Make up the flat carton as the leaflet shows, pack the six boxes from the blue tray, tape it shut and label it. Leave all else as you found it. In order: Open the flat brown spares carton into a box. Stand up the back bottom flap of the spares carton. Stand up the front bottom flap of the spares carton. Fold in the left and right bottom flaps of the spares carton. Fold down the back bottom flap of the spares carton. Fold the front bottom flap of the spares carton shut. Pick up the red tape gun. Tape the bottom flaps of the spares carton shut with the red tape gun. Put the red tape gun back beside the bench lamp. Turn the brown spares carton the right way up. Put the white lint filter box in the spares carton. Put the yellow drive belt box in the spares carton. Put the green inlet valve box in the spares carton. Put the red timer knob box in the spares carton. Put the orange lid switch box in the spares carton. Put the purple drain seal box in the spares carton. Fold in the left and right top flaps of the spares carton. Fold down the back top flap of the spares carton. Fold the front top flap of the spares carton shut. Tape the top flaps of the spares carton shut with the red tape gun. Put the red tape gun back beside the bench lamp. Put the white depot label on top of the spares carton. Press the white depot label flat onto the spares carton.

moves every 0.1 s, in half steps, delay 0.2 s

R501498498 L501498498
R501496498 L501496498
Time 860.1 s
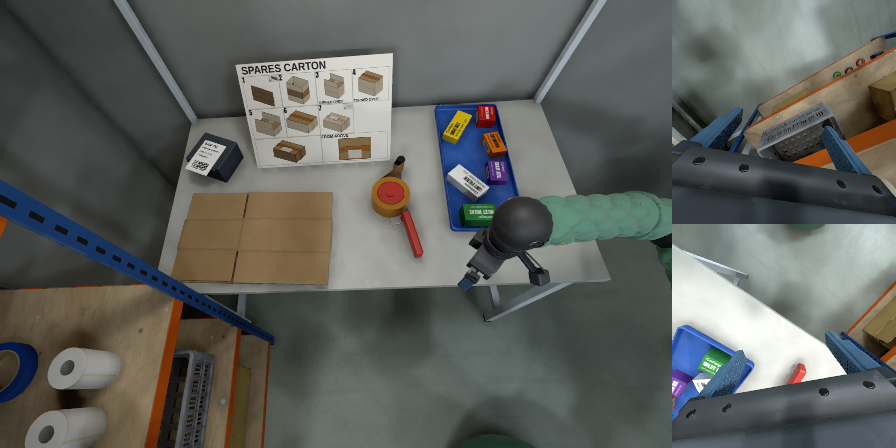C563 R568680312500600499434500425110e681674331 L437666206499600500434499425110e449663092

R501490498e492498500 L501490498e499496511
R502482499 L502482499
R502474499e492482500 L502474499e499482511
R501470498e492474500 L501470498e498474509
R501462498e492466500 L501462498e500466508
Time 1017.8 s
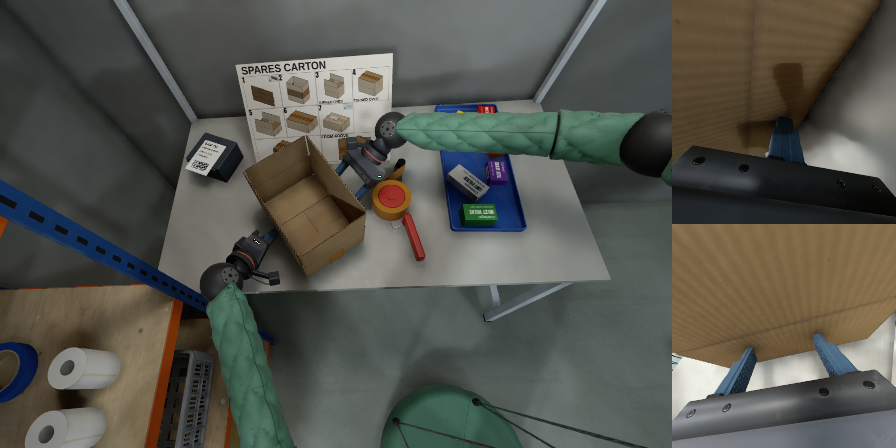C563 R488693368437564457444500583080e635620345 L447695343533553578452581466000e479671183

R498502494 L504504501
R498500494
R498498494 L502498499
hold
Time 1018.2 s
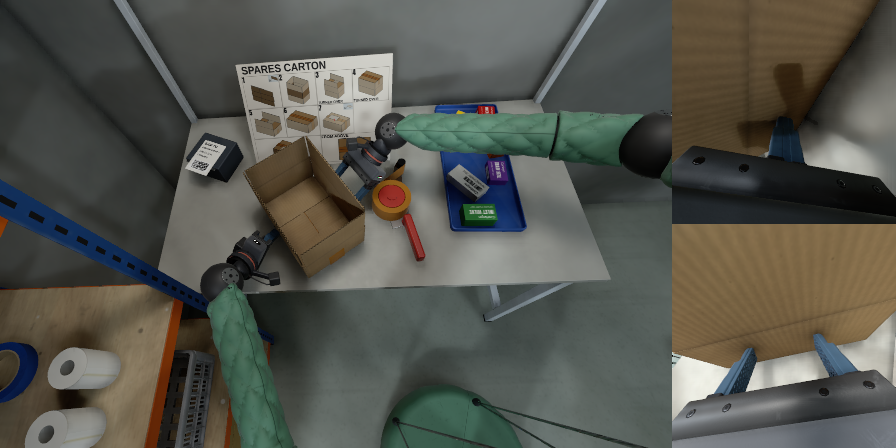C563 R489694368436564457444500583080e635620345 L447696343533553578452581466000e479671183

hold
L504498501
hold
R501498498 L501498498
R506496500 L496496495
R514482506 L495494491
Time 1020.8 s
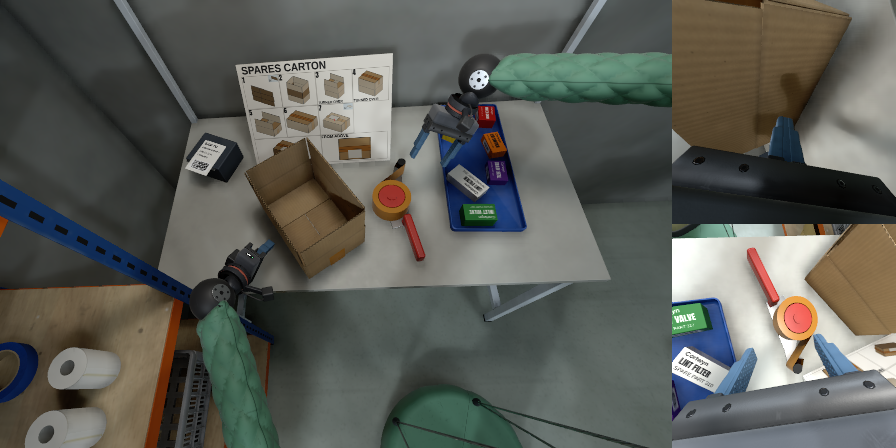C563 R548673380463587467408461501080e680596348 L445692333534553578452581466000e478671174

R557502505525472493500
R557504503523472492500
R555504503523472492500
R553506504521472488500
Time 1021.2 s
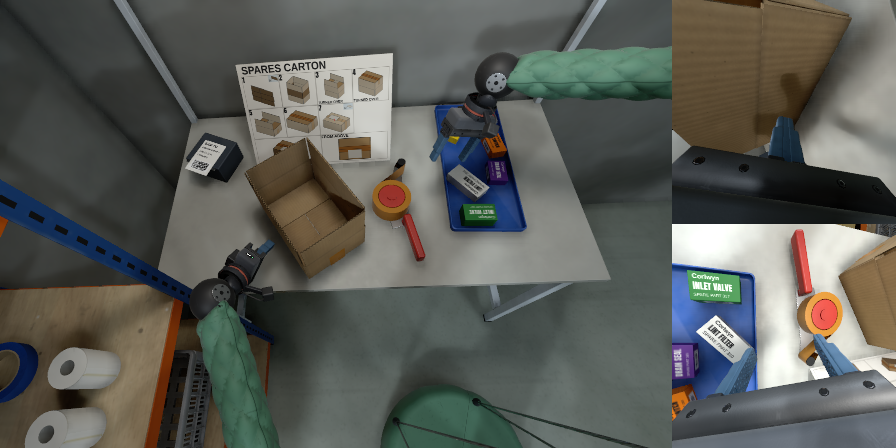C563 R563675381475594477409468472080e688589346 L445692333534553578452581466000e478671174

R552510502520472484500
R549512503520474484500
R547510505520474482500
R538508504517476485500e495490505
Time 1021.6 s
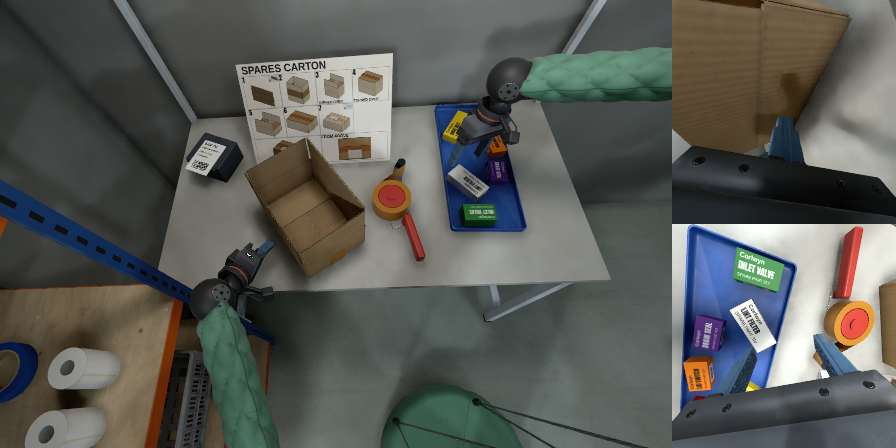C563 R573677383486598486414481452080e692586345 L445692333534553578452581466000e478671174

R530506504513482488500
R525504501512486490500
R518504499509490493500
hold
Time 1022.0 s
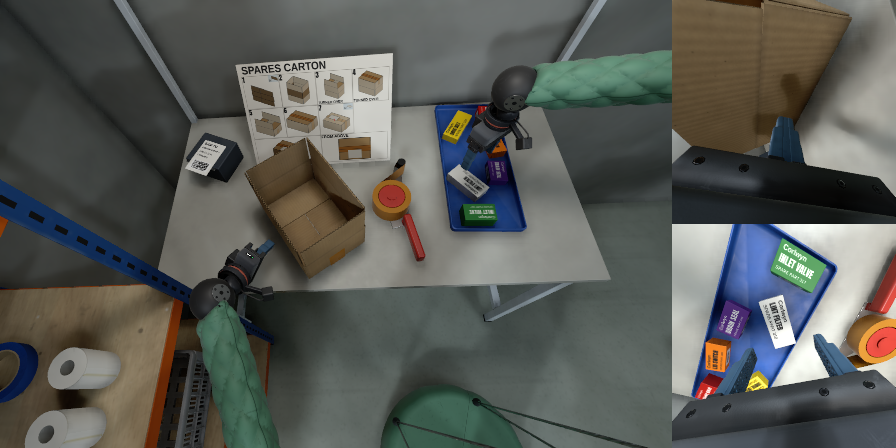C563 R581679385497600497422496438080e694583345 L445692333534553578452581466000e478671174

hold
R499496498
hold
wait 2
R497496497
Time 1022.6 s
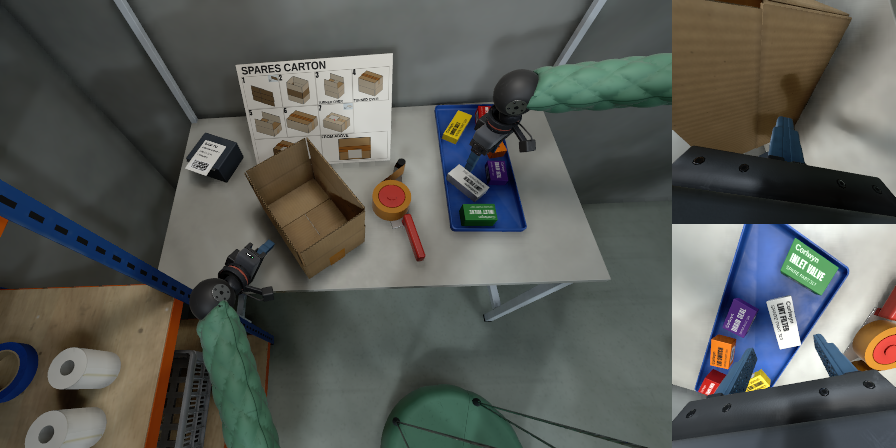C563 R583680385499600500424499435080e695583345 L445692333534553578452581466000e478671174

hold
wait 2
R499532496499500498488
R498570499
R496588499
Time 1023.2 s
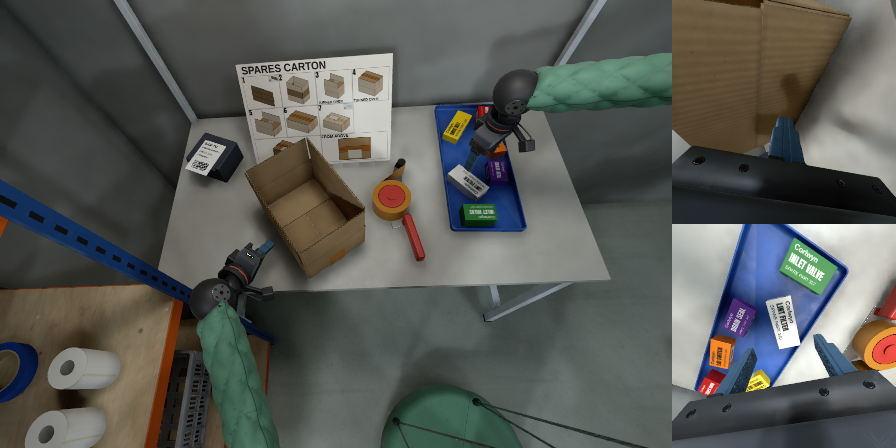C563 R582680385499600500424499435080e695583345 L445692333534553578452581466000e478671174

R496582501
R499582498e466538503
R499572498502498501500
R501542498
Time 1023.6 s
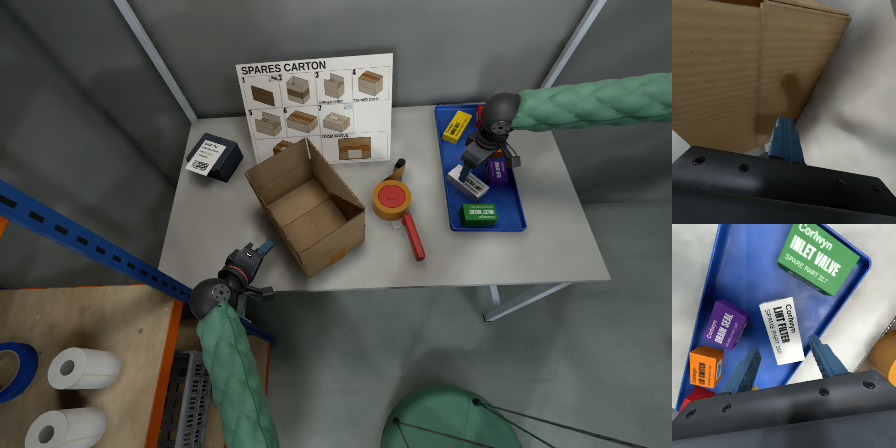C563 R582697385500600499424499435068e690591344 L445692333534553578452581466000e478671174

hold
R500496500
R499496498
R499496498500500500496
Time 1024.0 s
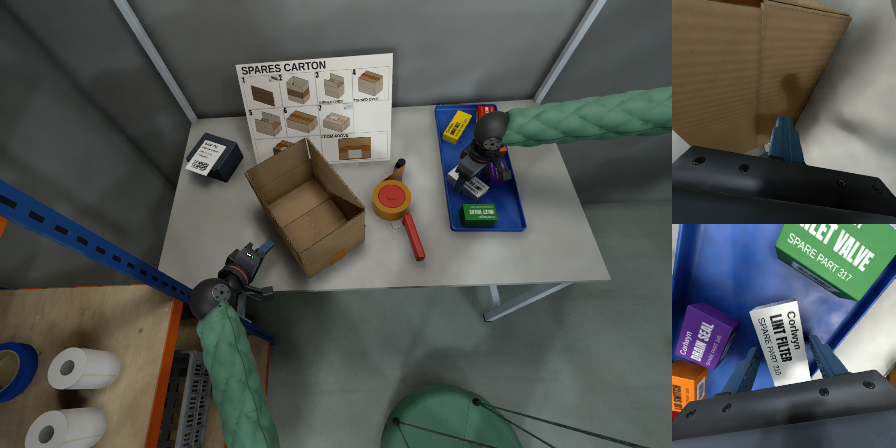C563 R582708385500600499424500435068e687595344 L445692333534553578452581466000e478671174

hold
hold
R499496498500500500496
hold
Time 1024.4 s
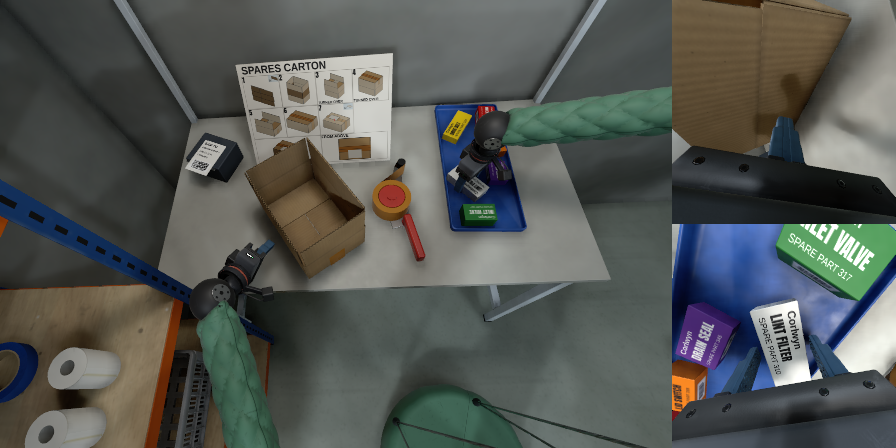C563 R582708386500600499424499435064e687595344 L445692333534553578452581466000e478671174

R499496496500500500496
hold
R499496498500500500496
R499496498
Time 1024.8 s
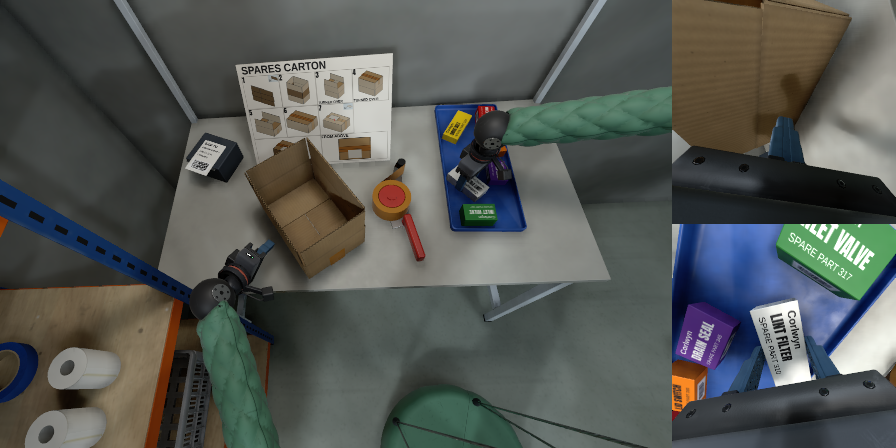C563 R582708386500600499424499435056e687595344 L445692333534553578452581466000e478671174

R499496498502500499496
hold
R499498498500500500496
hold
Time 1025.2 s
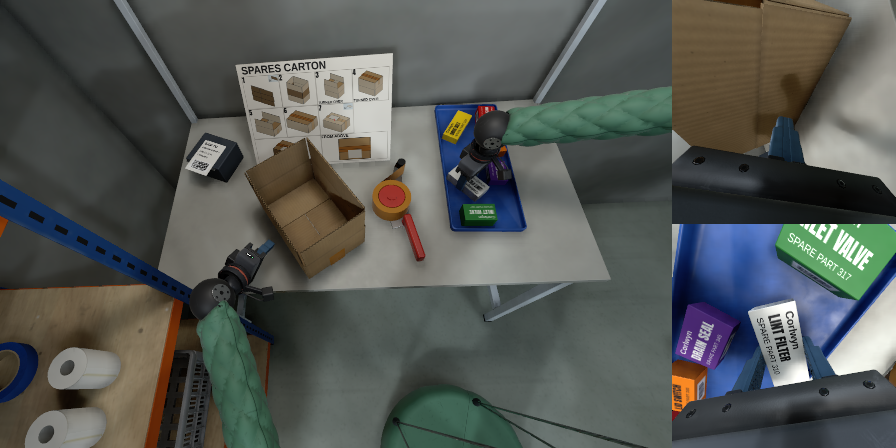C563 R582708386500600499424500435050e687595344 L445692333534553578452581466000e478671174

hold
hold
hold
R501476496
R499452496500502500500
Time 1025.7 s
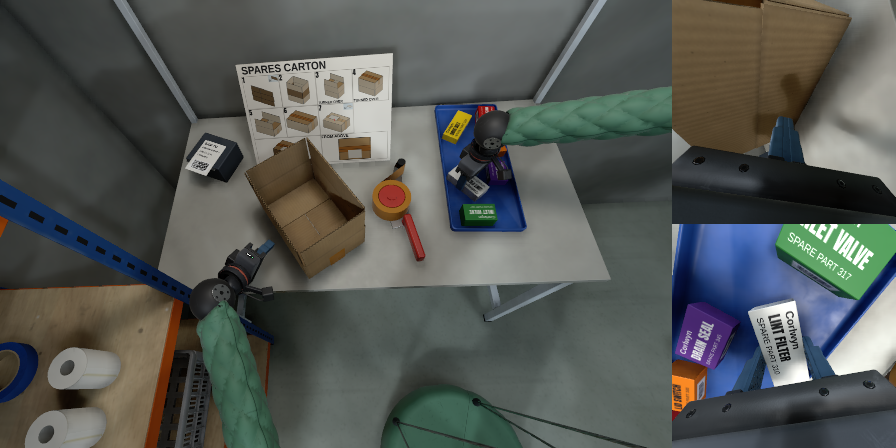C563 R582708386500600499424499435050e687595344 L445692333534553578452581466000e478671174

R489424497500506500500
R476406494500512500500
R463400494500522500500e485476519
R450404493500530500500
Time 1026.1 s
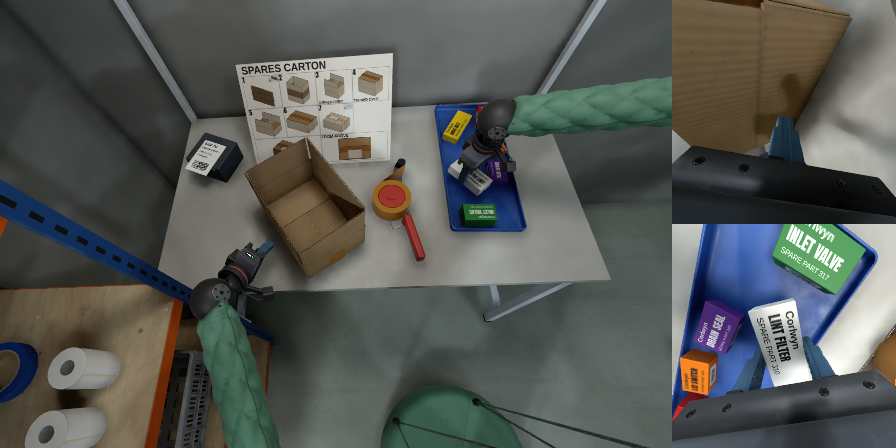C563 R580696385499600500422499437050e689592345 L445692333534553578452581466000e478671174

R439416490499532498500
R434428485499534498500
R428442489500536500500
R429458491500538500500
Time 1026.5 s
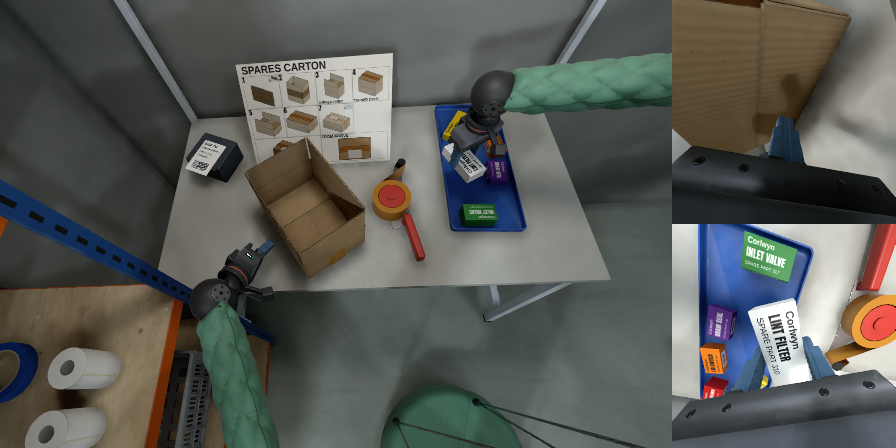C563 R569677384500600500410500456050e686588348 L445692333534553578452581466000e477672174

R425464490500538500500e430514524
R425466490500536500500
R426464489500536500500
R428466487501538502500
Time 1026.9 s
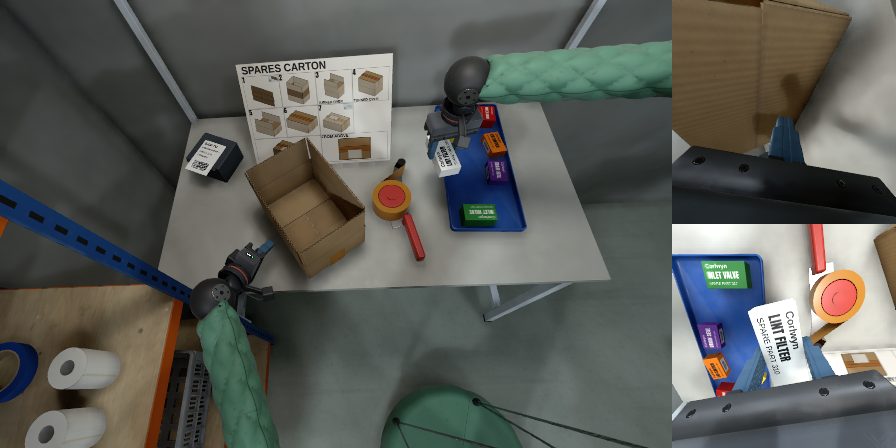C563 R553669382500600499402500482050e675589352 L445692333534553578452581466000e478672174

R426466488502538501500
R425466492500536500500e421510516
R423466491500536500500
R422466489500538500500
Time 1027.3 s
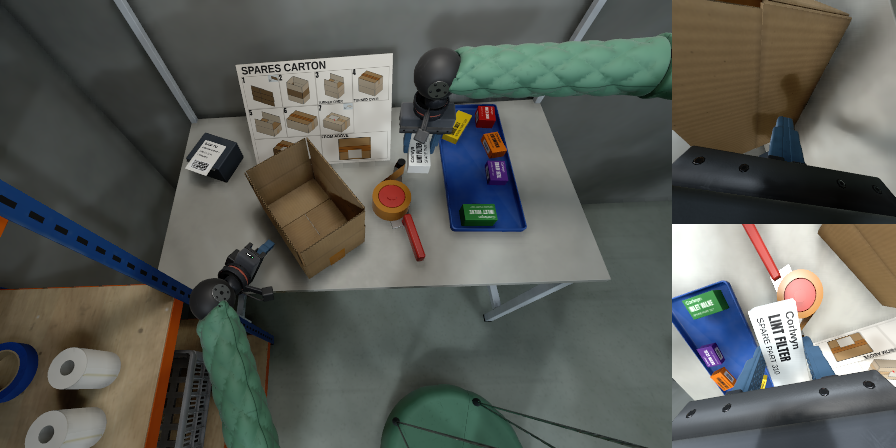C563 R537662380499600500401499511050e662592355 L445692333534553578452581466000e478672174

R422468489500538500500
R425466490502536499500
R422468489502538501500e415504507
R423474486501536502500
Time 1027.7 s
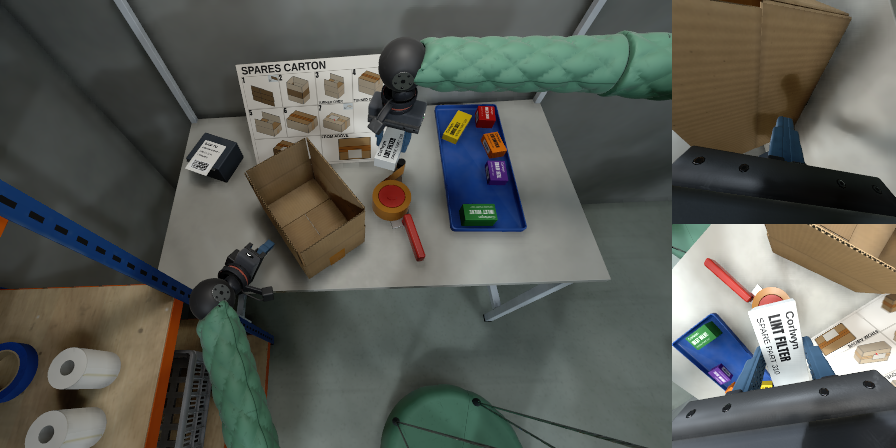C563 R520655378499600499408500539050e647594358 L445692333534553578452581466000e478671174

R415478484500532500500
R404486483500528500500
R396490485502526501500e386506493
R396494485502524501500
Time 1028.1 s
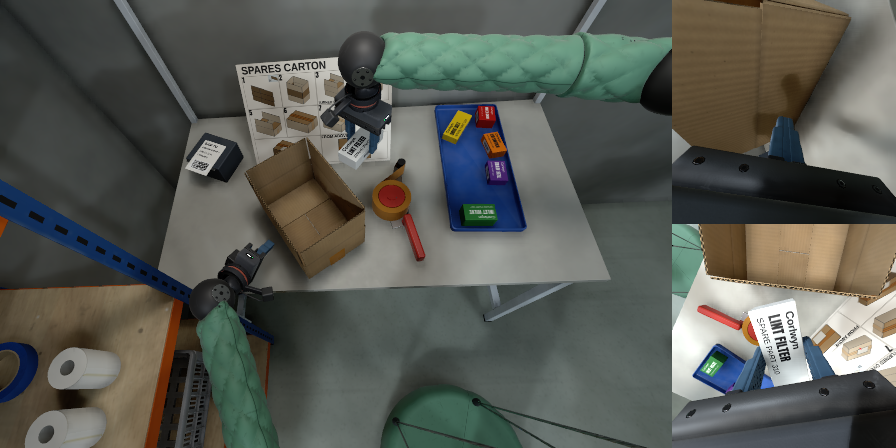C563 R501651375499600500421500561050e630595358 L445692333534553578452581466000e478671174

R399494487500524500500
R401498488500524500500
R407516489502522501500e391506473
R420538489502518501500
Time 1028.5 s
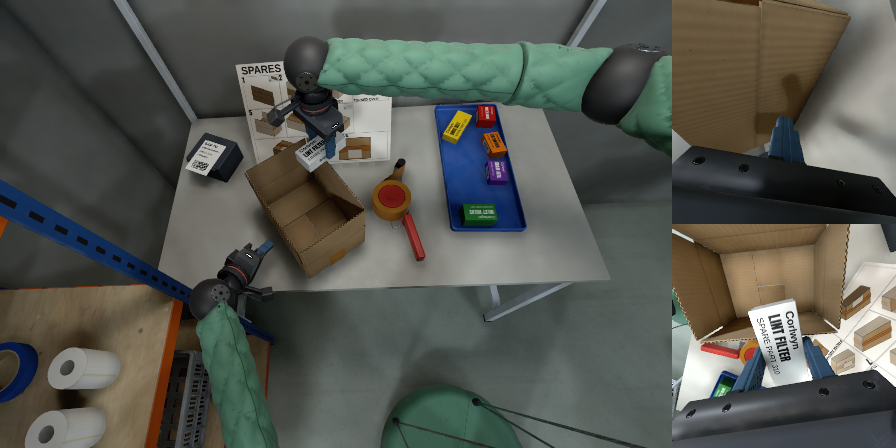C563 R475650373500600500436500577050e601597355 L445692333534552578452581466000e478671174

R457556493501510502500
R487564497501504502500
R504556499
R503536497e480512487
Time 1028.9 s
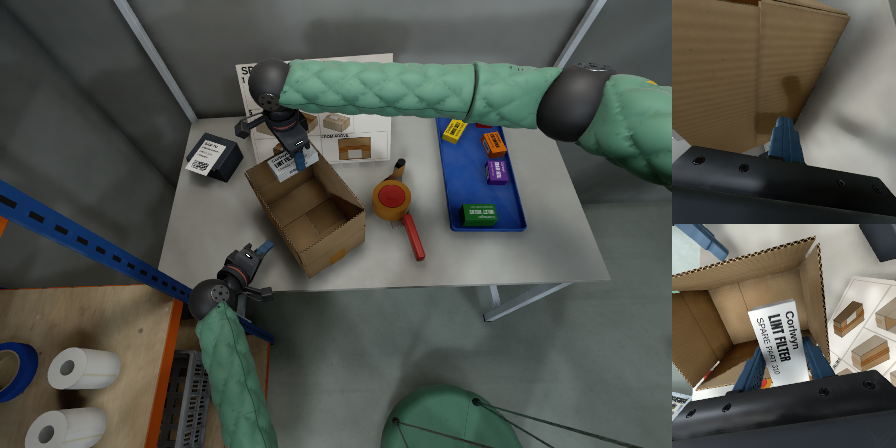C563 R464660371500600500443500582050e590599350 L445692333534552578452581466000e478671174

R502516499
R502502499
hold
hold
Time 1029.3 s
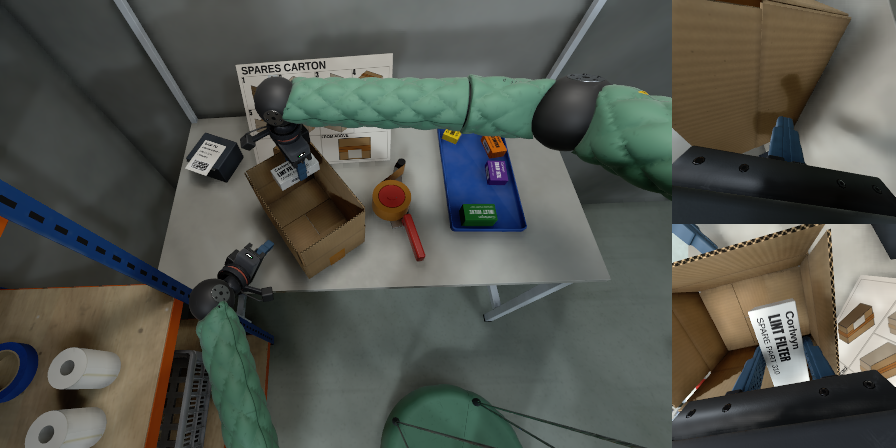C563 R463667371499600500443499582050e589603348 L445692333534552578452581466000e478671174

hold
hold
R506496500
R507496502
hold
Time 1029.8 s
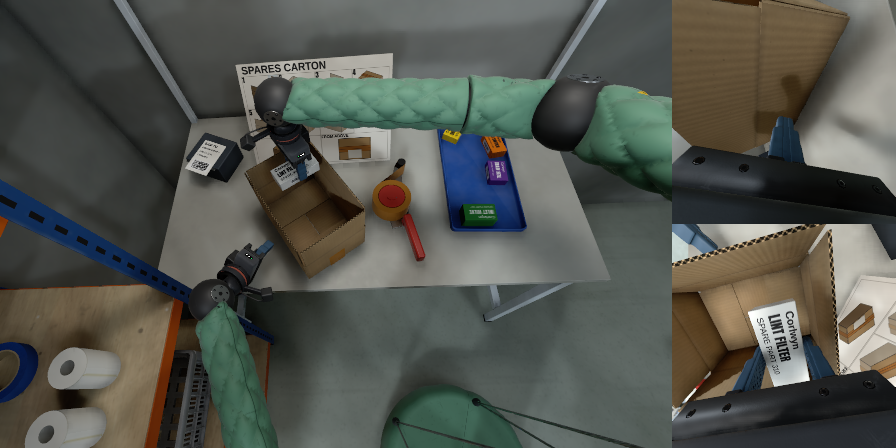C563 R463667371499600500443499582050e589603348 L445692333534552578452581466000e478671174

R504498499
hold
R504496499
R504498499
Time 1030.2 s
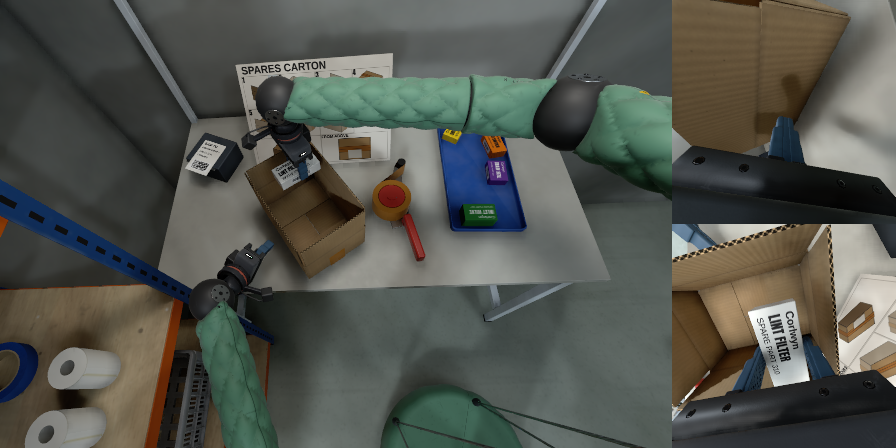C563 R464667371499600500443499582050e589603348 L445692333534552578452581466000e478671174

R504512499
R504530499
R504552499
R502568501
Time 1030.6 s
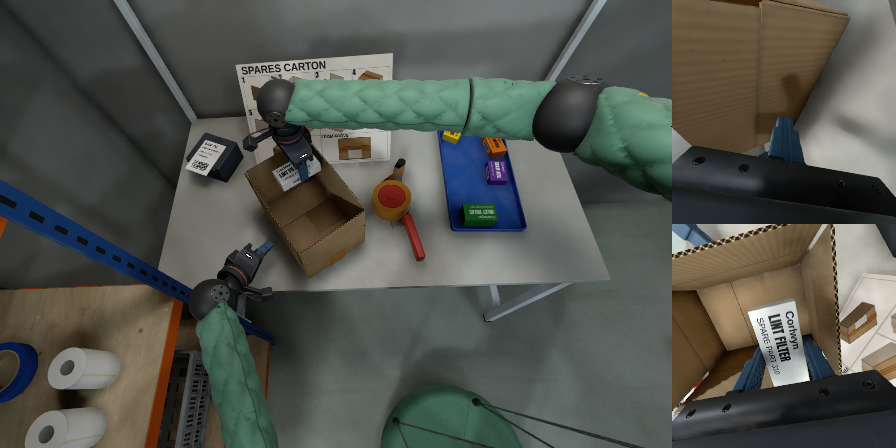C563 R464670371499600500443499582050e589603348 L445692333534552578452581466000e478671174

R504576501e473526477
R504576499
R502576499
R501576498
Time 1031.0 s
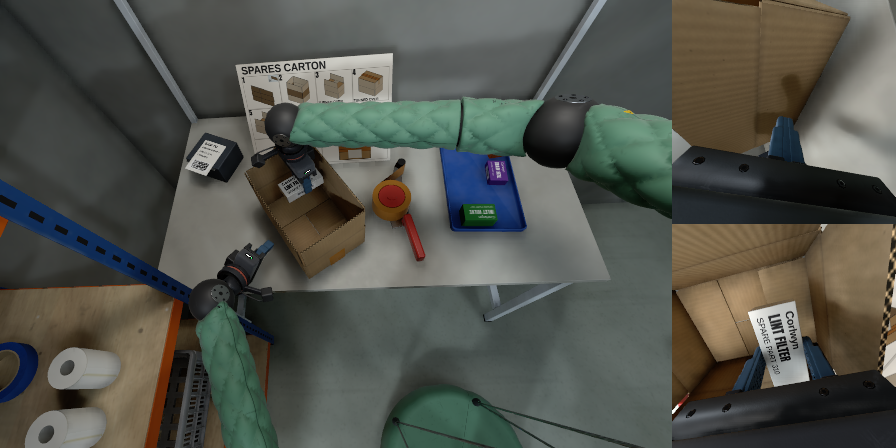C563 R464685372500600500443500582050e587609344 L445692333534552578452581466000e478671174

R502568499e465522472
R501552498
R504536499
R506524498
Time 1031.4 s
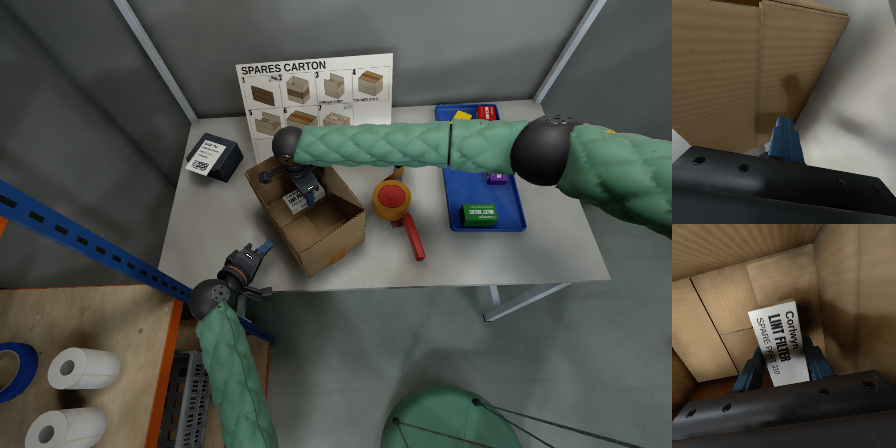C563 R464703372499600500443499582050e583616339 L445692333534552578452581466000e478672174

R503510497
hold
hold
hold
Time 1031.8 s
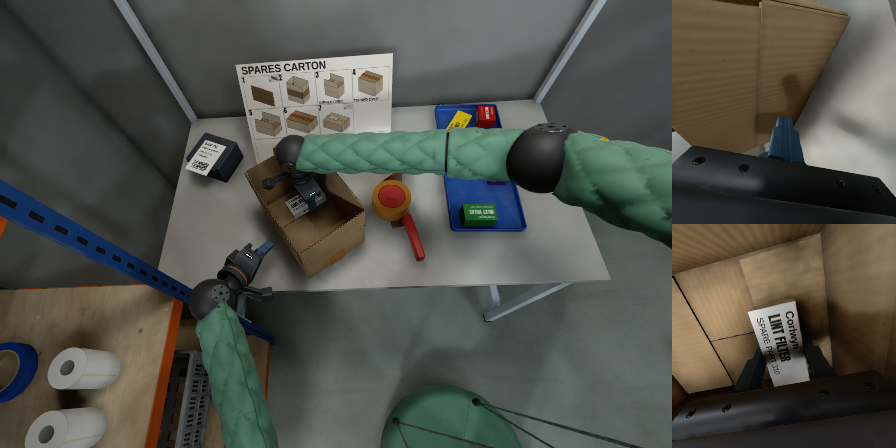C563 R464707371499600500443499582050e583617337 L445692333534552578452581466000e478672174

hold
hold
R502496499
hold
hold
R502496499500500500519
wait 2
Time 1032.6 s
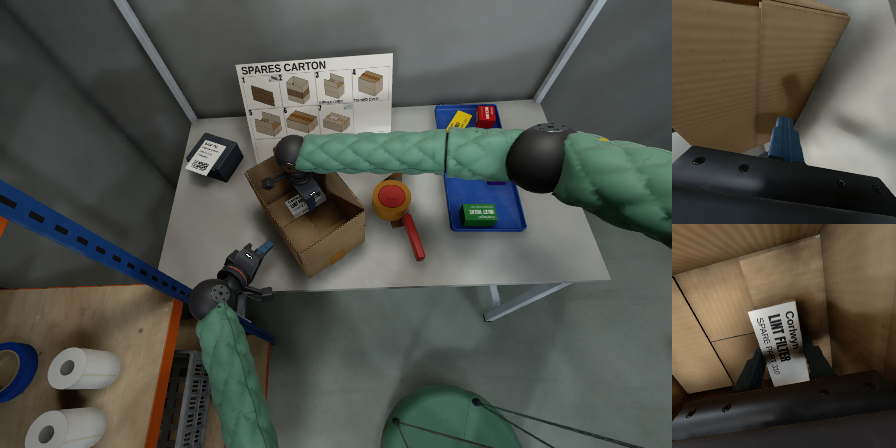C563 R464707371499600500443499582050e583617337 L445692333534552578452581466000e478672174

hold
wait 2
R501476498
R501452498
R502424499
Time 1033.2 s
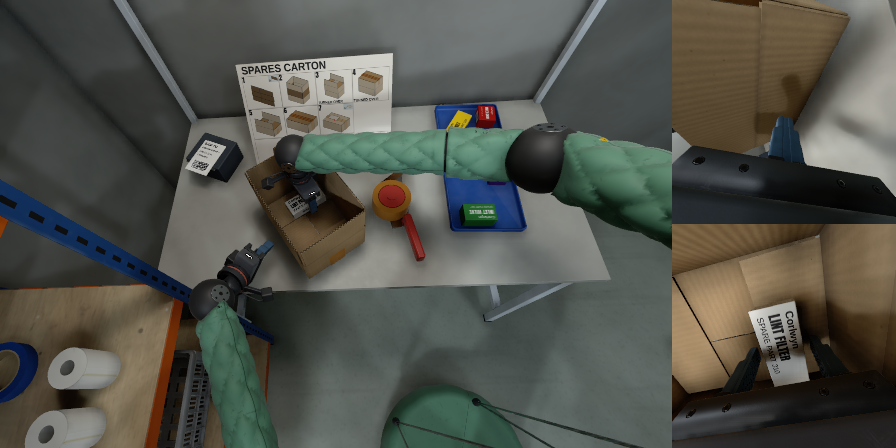C563 R464707371499600500443499582069e582617337 L445692333534552578452581466000e478672174

R502406501e500464523
R504398499
R503396497
R503394497e497460519
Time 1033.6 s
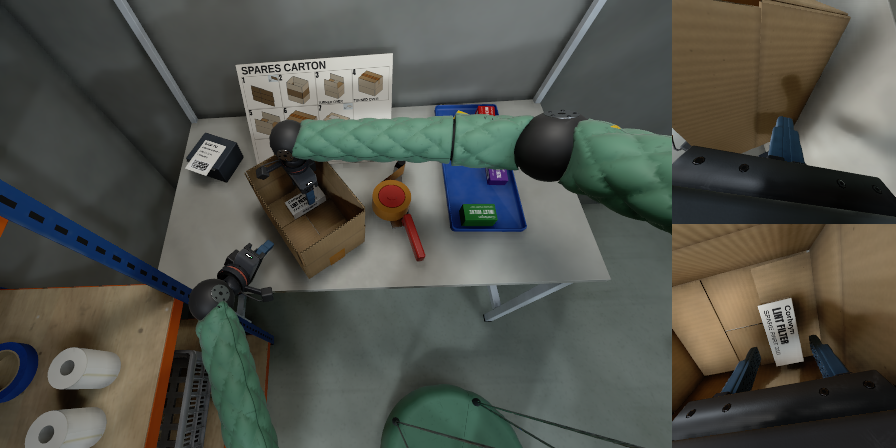C563 R464692371499600501443499582069e586612342 L445692333534552578452581466000e478672174

R504390499
R511396501
R522404511e508462521
R548430524500498500500
